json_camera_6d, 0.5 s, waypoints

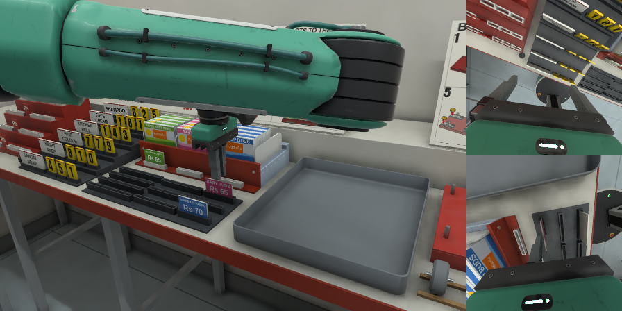R -33 38 787, 5 92 38, -53 35 -77, 9. L -577 -232 980, 5 93 37, 94 8 -32, 110. Base. Camera 1226, -5 -93 -38
{"right": {"position": [-0.033, 0.038, 0.787], "rotation": [0.847, 0.163, -0.506, -0.530, 0.348, -0.774], "gripper": 0.009}, "left": {"position": [-0.577, -0.232, 0.980], "rotation": [0.325, -0.368, 0.871, 0.944, 0.079, -0.319], "gripper": 0.110}, "base": [0.000, 0.000, 0.000]}

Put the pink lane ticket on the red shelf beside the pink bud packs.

{"right": {"position": [-0.034, 0.039, 0.789], "rotation": [0.847, 0.163, -0.507, -0.530, 0.348, -0.773], "gripper": 0.010}, "left": {"position": [-0.577, -0.232, 0.980], "rotation": [0.325, -0.368, 0.871, 0.944, 0.079, -0.319], "gripper": 0.110}, "base": [0.000, 0.000, 0.000]}
